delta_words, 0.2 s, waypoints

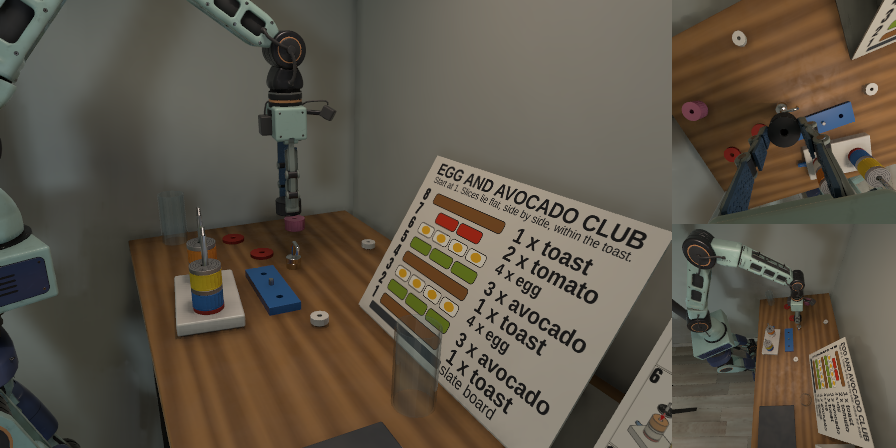R -93 294 976, 1 100 1, 30 1 -95, 50. Base. Camera 452, 0 34 94, 100 -1 0

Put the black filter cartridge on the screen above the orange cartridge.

R left 45 up 23 near 35 tipnear 1 tipleft 1 close 12
